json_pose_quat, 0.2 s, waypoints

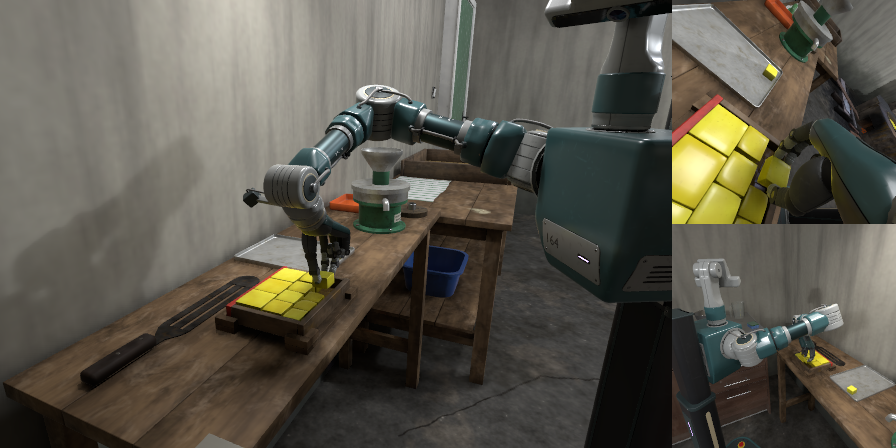R 460 -195 82, -7 3 -100, -49 -87 1, 32, tips 15 22 125, 24 68 126, 6 69 125, -10 41 61, -21 40 55. Base. Camera 479 551 418, -6 -95 -30, -100 6 0
{"arm": {"position": [0.460, -0.195, 0.082], "rotation": [0.005, -0.966, 0.254, 0.038], "gripper": 0.032, "thumb": [0.015, 0.022, 0.125], "index": [0.024, 0.068, 0.126], "middle": [0.006, 0.069, 0.125], "ring": [-0.010, 0.041, 0.061], "little": [-0.021, 0.040, 0.055]}, "base": [0.000, 0.000, 0.000]}

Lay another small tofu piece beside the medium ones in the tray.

{"arm": {"position": [0.461, -0.196, 0.076], "rotation": [0.009, -0.963, 0.258, 0.076], "gripper": 0.017, "thumb": [0.016, 0.027, 0.124], "index": [0.023, 0.065, 0.125], "middle": [0.006, 0.068, 0.125], "little": [-0.021, 0.040, 0.056]}}
